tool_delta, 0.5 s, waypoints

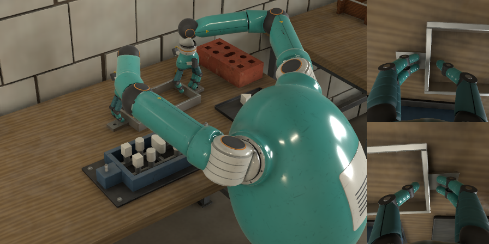R 36 1176 1885, 0 100 0, 76 0 65, 34, tips 0 -26 145, 12 25 147, -12 25 146. L -169 1177 1707, -7 99 8, 76 0 65, 34, tips 0 26 145, 12 -25 147, -12 -25 147. Base. Camera 2059, 1 58 82, 100 -2 0

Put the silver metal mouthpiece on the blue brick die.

R500500500500500500489t500506500i500493500m500494500 L501500500500500500487t500493500i500507500m500507500 B500500500
